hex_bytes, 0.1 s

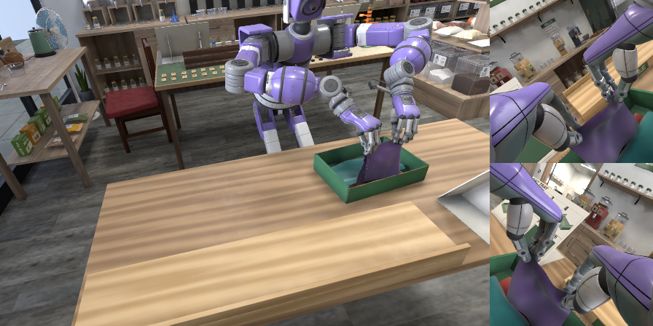R 351 510 780, 23 96 -17, 60 -27 -75, 0, tips 15 34 125, 22 49 125, 3 49 127, -13 47 122. L 443 505 811, -8 96 -27, 3 27 96, 0, tips 17 -35 125, 22 -50 126, 4 -49 127, -13 -47 122. Base. Camera 658, -4 57 82, 100 7 0

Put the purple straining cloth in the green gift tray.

8117B1825828805809FFF80080080080080080080080080080080080080C84982B7DF8047FDFFF800800800800800800800800800800800800800800800
